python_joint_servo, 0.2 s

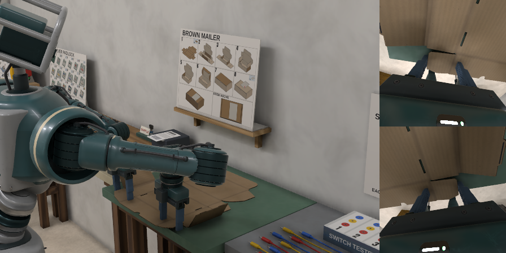R joints 79 43 -101 115 76 -73 75, 380 -139 16, 0 7 -100, -1 -100 -7, 68. L joints 78 41 -101 114 75 -73 75, 381 125 15, 0 -7 -100, -1 -100 7, 68. Torso joints 374. Base. Camera -481 -1338 768, 59 75 -30, 78 -62 -2
right.servo_j([1.376, 0.755, -1.768, 2.006, 1.320, -1.274, 1.301])
right.gripper.move(0.068)
left.servo_j([1.370, 0.713, -1.762, 1.993, 1.309, -1.279, 1.317])
left.gripper.move(0.068)
torso.move(0.374)
base.move(0.000, 0.000, 0.000)

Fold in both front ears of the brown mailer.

right.servo_j([1.380, 0.776, -1.742, 2.025, 1.344, -1.248, 1.284])
right.gripper.move(0.067)
left.servo_j([1.372, 0.734, -1.734, 2.010, 1.337, -1.253, 1.300])
left.gripper.move(0.067)
